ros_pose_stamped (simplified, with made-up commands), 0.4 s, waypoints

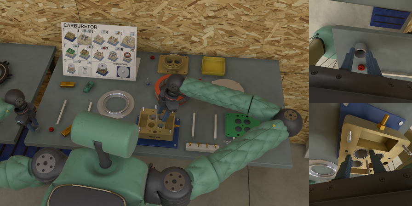R 531 -102 100, -20 28 -94, -81 -58 0, 43. L 391 522 37, 0 -18 -98, 100 -2 0, 29. Base. Camera -575 -334 1512, 63 15 -76, 21 -98 -2
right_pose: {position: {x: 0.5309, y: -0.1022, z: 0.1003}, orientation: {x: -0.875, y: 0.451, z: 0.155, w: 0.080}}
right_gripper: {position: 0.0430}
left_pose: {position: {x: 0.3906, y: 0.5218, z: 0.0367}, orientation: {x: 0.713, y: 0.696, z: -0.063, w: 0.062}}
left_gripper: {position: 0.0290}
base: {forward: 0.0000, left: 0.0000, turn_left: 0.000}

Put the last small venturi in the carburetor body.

right_pose: {position: {x: 0.5300, y: -0.1034, z: 0.1077}, orientation: {x: -0.871, y: 0.458, z: 0.157, w: 0.082}}
left_pose: {position: {x: 0.3898, y: 0.5185, z: 0.0513}, orientation: {x: 0.717, y: 0.691, z: -0.066, w: 0.060}}
left_gripper: {position: 0.0004}
base: {forward: 0.0003, left: -0.0002, turn_left: 0.000}
